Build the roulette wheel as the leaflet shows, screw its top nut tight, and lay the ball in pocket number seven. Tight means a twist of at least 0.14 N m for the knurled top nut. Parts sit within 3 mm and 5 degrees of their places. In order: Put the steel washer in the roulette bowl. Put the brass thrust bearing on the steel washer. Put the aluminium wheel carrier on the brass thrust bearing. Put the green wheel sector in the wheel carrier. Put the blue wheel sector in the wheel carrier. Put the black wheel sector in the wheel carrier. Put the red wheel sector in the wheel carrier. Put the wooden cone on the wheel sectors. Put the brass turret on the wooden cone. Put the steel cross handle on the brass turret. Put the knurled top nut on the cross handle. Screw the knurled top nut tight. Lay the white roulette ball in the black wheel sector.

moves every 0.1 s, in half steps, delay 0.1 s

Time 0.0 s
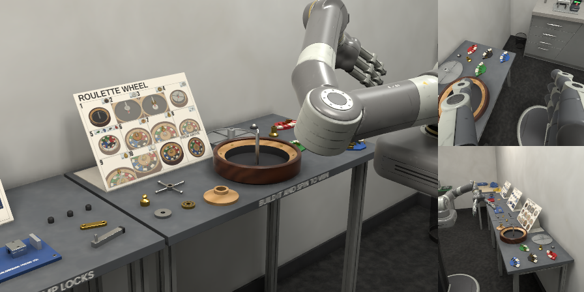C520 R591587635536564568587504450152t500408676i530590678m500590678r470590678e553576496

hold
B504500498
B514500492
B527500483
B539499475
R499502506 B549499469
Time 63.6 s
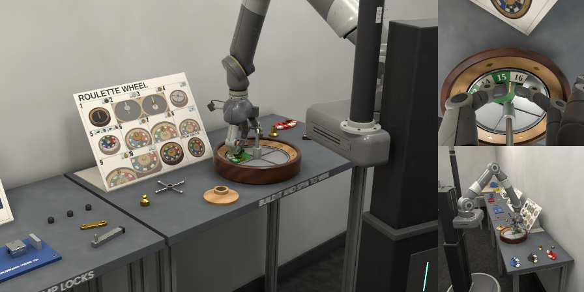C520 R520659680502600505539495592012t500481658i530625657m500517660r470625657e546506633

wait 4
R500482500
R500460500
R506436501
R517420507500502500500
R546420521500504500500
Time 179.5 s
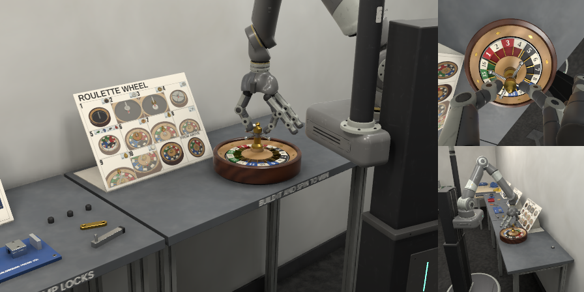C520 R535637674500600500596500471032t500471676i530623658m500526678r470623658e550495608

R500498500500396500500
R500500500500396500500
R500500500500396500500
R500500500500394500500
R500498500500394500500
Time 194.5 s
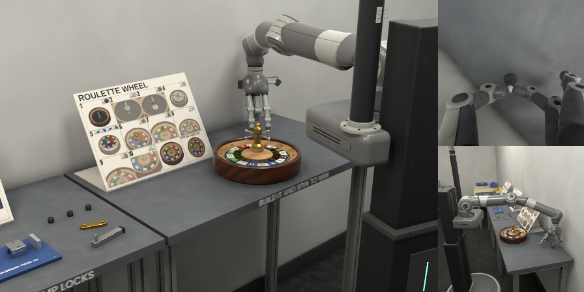C520 R538663774500600497515497401005t500484657i530607670m500512659r470604672e554568682

Ri500512491r500512491
Ri500512491r500512491
Ri500509492r500511491
Rr500508493
hold
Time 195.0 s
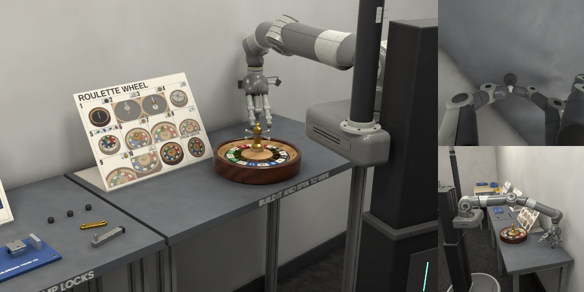C520 R538663774500600497515497401005t500484657i530624658m500512659r470622659e554568682

hold
R501482494
R502466486
R503454465500502502500
R505452443498504502500
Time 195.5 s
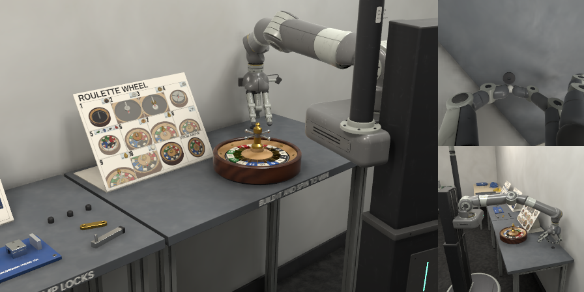C520 R538659773500600498515498401005t500484657i530621660m500512659r470626655e552564680

R506450424496506503500
R511452411497506505500e455414430
R513452403497508505500e462414425
R512450397497508505500
R512450393497508505500
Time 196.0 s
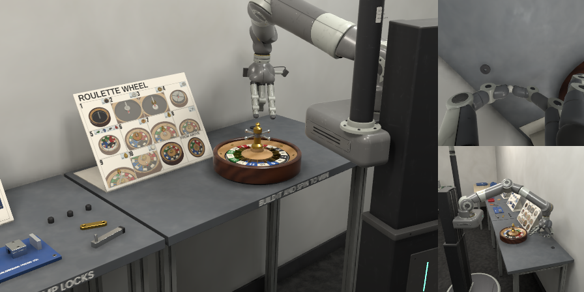C520 R540647752495600497510498400005t500484657i530621660m500512659r470626655e540540663

R511450391495508505500
R513450391495508505500
R513450391495508505500
R513452391497508505500
R511454389497508505500
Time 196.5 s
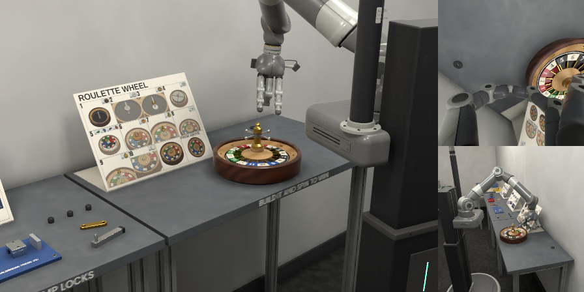C520 R544633722489599496502497400005t500484657i530621660m500512659r470626655e540515640

R513462387495508505500
R515470384495508505500
R515482384497508505500
R512492383497508505500
R512504393497508505500
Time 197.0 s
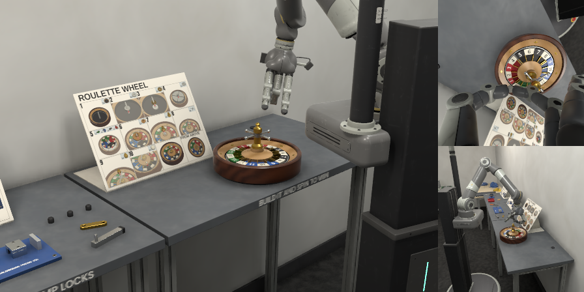C520 R547624691482598496495495400005t500484657i530621660m500512659r470626655e550496615

R510516409497506505500
R507524438496504503500
R503528469
R500522488
hold
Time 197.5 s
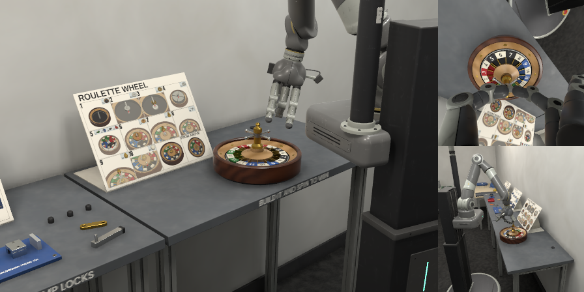C520 R549628670479598496490494401005t500484657i530621660m500512659r470626655e557490604

R502500500
hold
hold
hold
hold
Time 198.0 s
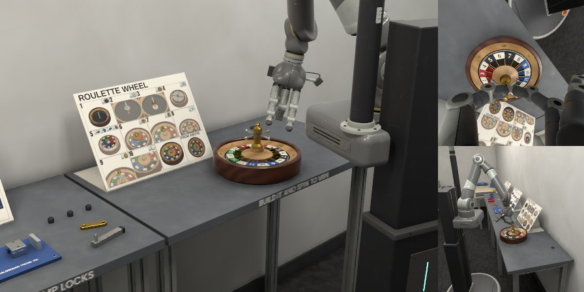C520 R549629669479598495490493401005t500484657i530621660m500512659r470626655e556491604

R500516500
R500532500
R500548500
R500558500
R502562500
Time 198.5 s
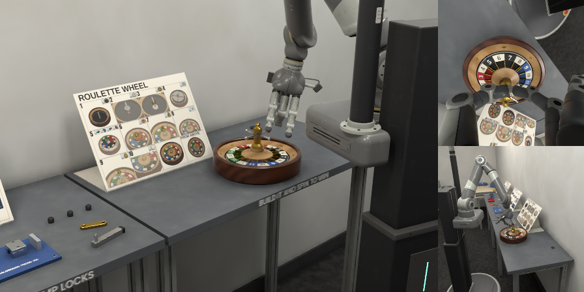C520 R549636669479598495490493401005t500484657i530621660m500512659r470626655e551494608

R500562500
R500560500
R500554500
R502542500
R502530500
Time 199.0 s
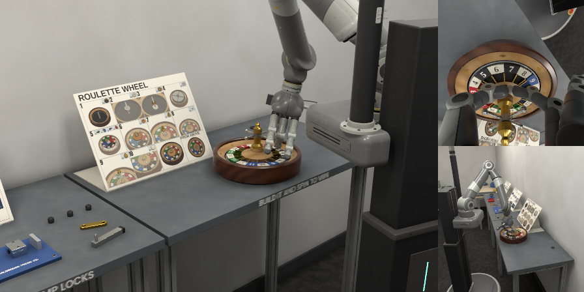C520 R549653669479598495490493401005t500484657i530621660m500512659r470626655e540506619

R500520500
R500514500
hold
R500502500
hold
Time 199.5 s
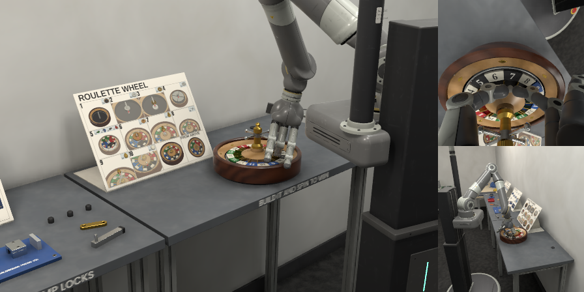C520 R549658669479598495490493401005t500484657i530621660m500512659r470626655e537510622

hold
Rt500509495i500504497m500485492
Rt500503499i500501499m500495498
Rt500499500i500499500m500501500
Rt500498500i500499501m500502500
Rt500497499i500497503m500503499
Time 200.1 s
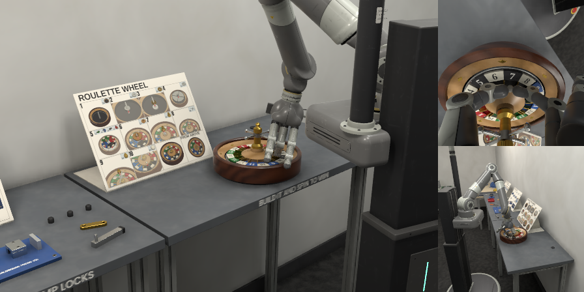C520 R549659669479598495490493401007t500483657i530622659m500513660r470626655e537510622

Rt500496499m500503499
Ri500499500
Rt500498500i500503498m500503500r500499501
Rt500500501i500504496m500502501
Rt500500501i500505495
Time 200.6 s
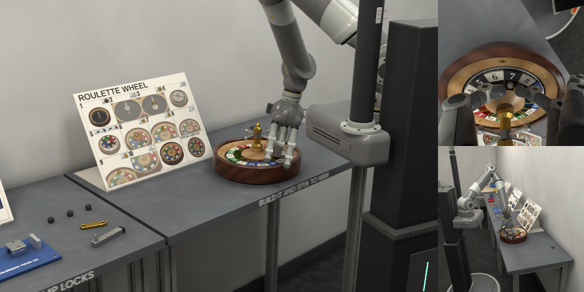C520 R549659669479598495490493401015t500479656i530619662m500517659r470626655e537510622

Ri500504497r500499501
hold
hold
R500486500t500492500m500509500
R500468500t500486500m500515500
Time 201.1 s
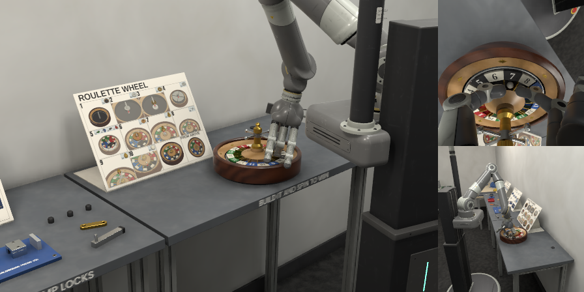C520 R549658669479598495490493401017t500479657i530625657m500519660r470625657e537510622

R502450500m500513500
R502436500
R500418500
R502406500500500500500t500498501e564438442
R509400503502500500500t500499501
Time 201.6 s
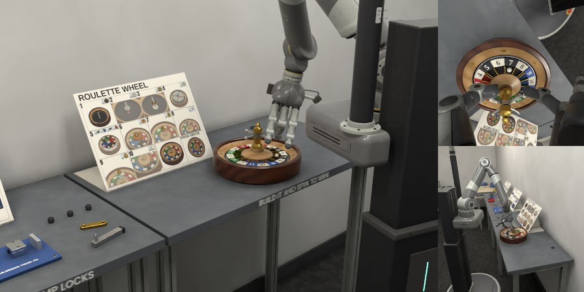C520 R549640670479598496490493401044t500465657i530625657m500533660r470625657e547498614

R518404509504502499500
R538416522508502499500
R560432533514502496500
R573442541517502495500
R575448543520502497500
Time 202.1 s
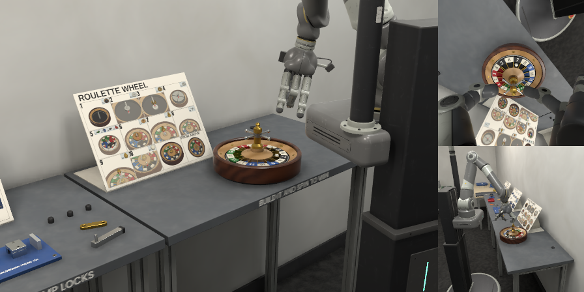C520 R560617675479598504489502401045t500464658i530625657m500533660r470625657e568484600

R569456538518502497500
R556464532514502496500
R540474524510502496500
R525484516508502497500e501500492
R513492508e503500493
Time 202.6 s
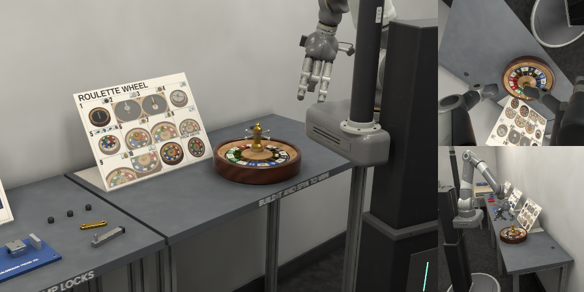C520 R575607684481597517487515402045t500464658i530625657m500533660r470625657e572483594

Re499502496
hold
hold
hold
hold
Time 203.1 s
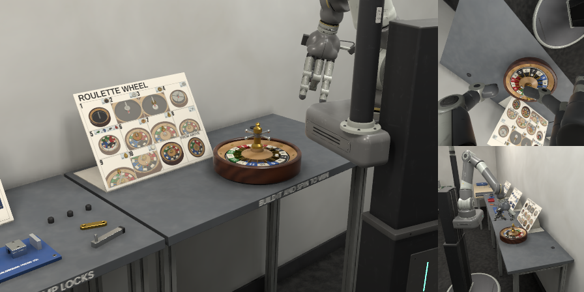C520 R576607685482597519487516402045t500464658i530625657m500533660r470625657e573483593

hold
hold
hold
hold
hold
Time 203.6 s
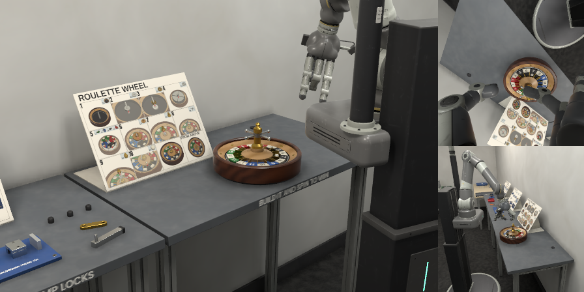C520 R576607685482597519487516402045t500464658i530625657m500533660r470625657e573483593

hold
hold
hold
hold
hold
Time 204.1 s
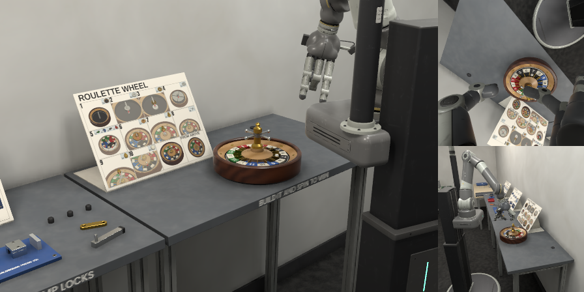C520 R576607685482597519487516402045t500464658i530625657m500533660r470625657e573483593

done
